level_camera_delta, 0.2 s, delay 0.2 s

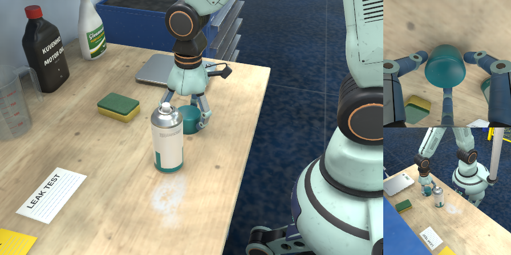R -5 501 653, 0 100 1, -30 1 -96, 66, tips 0 -43 146, 34 19 146, -34 22 146. Camera 534, 0 63 77, 100 -1 0

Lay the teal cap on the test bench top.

R501433502500500500523t500491500i512507500m489505500
